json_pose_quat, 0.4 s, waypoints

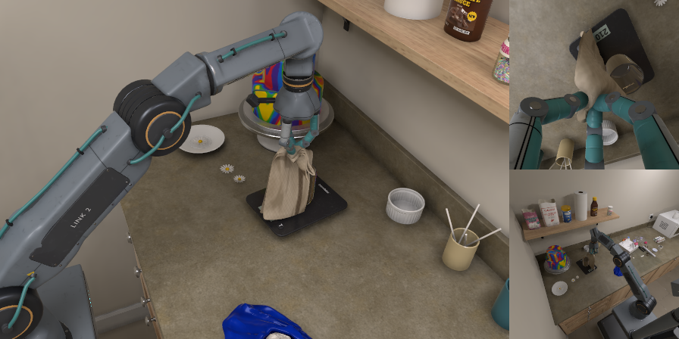R 676 133 236, 4 1 -100, 82 57 3, 1, tips 0 -14 145, 6 3 144, -4 3 143. Camera 253 -604 844, 32 71 -62, 92 -40 1
{"arm": {"position": [0.676, 0.133, 0.236], "rotation": [0.014, 0.465, 0.885, 0.010], "gripper": 0.001, "thumb": [0.000, -0.014, 0.145], "index": [0.006, 0.003, 0.144], "middle": [-0.004, 0.003, 0.143]}}

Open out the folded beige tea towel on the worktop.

{"arm": {"position": [0.677, 0.133, 0.243], "gripper": 0.018, "thumb": [0.000, 0.006, 0.133], "index": [-0.019, -0.011, 0.123], "middle": [0.020, -0.011, 0.123]}}
